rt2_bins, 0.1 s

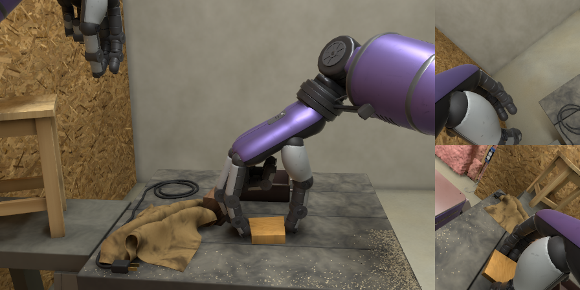R 664 -207 29, 0 0 -100, -11 99 0, 66, tips 26 33 218, 42 125 220, 11 126 220, -17 71 116, -38 68 105. L 846 170 316, 0 0 -100, -100 0 0, 32, tips 26 -52 218, 42 -111 219, 11 -111 219, -17 -70 115, -37 -69 104. Camera -192 -238 438, 95 14 -28, 14 -99 -3

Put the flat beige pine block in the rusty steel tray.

0 130 128 135 128 128 128 182 129 134 126 128 125 127 128 125 127 128 128 127 128 128 127 128 128 128 128 128 128 207 128 128 128 128 128 128 128 128 128 128 128 128 128 128 128
